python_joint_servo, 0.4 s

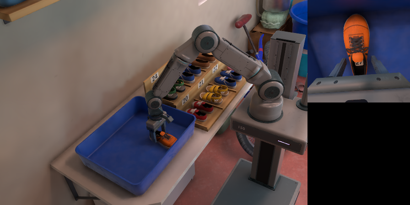R joints 56 42 9 101 -10 38 -132, 400 -399 41, 0 0 -100, 100 1 0, 71. Torso joints 609. Base. Camera 1201 318 1076, -59 -53 -61, -59 80 -12
arm.servo_j([0.979, 0.733, 0.155, 1.755, -0.167, 0.670, -2.310])
arm.gripper.move(0.071)
torso.move(0.609)
base.move(0.000, 0.000, 0.000)

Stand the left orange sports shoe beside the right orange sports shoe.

arm.servo_j([0.974, 0.772, 0.148, 1.758, -0.177, 0.624, -2.301])
